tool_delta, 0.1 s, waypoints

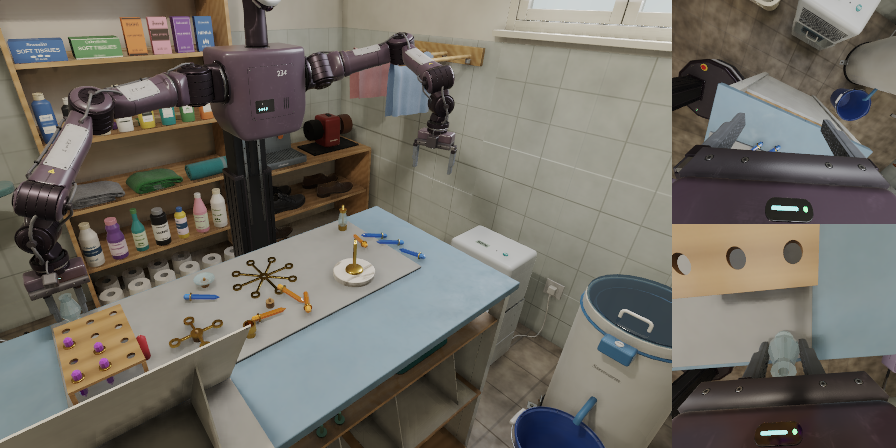R -605 639 710, 0 100 0, -79 0 -61, 41. L 329 496 1277, 0 100 0, 85 0 -53, 110. Base. Camera 1521, 1 49 87, 100 -1 0

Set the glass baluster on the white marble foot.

R500501496500500500489 L500500500500500500500 B500499500
